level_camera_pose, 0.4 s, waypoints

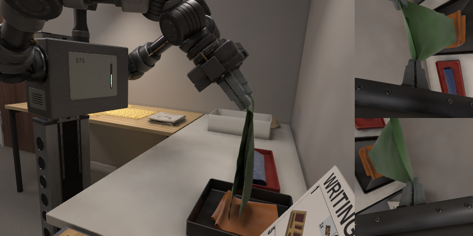R 142 69 492, 65 75 -12, 70 -66 -29, 3. L 180 58 611, 51 74 -45, -41 67 62, 2. Base. Camera 1161, 1 22 98, 100 -5 0
R536517373565575488570434471003 L545514403551574455459567562002 B500500500

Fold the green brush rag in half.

R534513374564576488571436471000 L544510403549575455457566562000
